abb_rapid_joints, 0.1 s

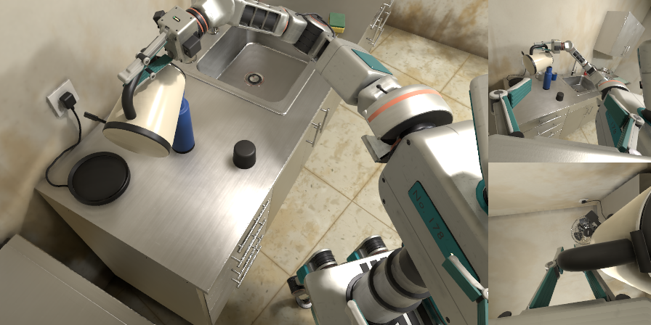R joints 74 79 -42 98 -79 51 51, 644 -442 438, 82 55 -17, -8 -18 -98, 22. L joints 69 39 -10 134 -92 79 -6, 329 84 487, 10 -98 -14, -99 -11 5, 144. Torso joints 306. Camera 581 158 990, -17 -52 -84, -96 27 2
T_ROB_R: MoveAbsJ [74.0,78.8,-42.3,97.6,-79.4,51.3,50.6], vmax, fine, tool0;
T_ROB_R: g_MoveTo 22.3;
T_ROB_L: MoveAbsJ [69.0,38.8,-10.4,133.8,-91.9,79.0,-5.8], vmax, fine, tool0;
T_ROB_L: g_MoveTo 144.0;
Set_torso [305.6];

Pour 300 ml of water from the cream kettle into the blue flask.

T_ROB_R: MoveAbsJ [73.8,79.3,-41.9,97.8,-78.5,50.7,50.8], vmax, fine, tool0;
T_ROB_R: g_MoveTo 0.0;
T_ROB_L: MoveAbsJ [68.9,38.9,-10.2,134.0,-91.8,79.0,-5.7], vmax, fine, tool0;
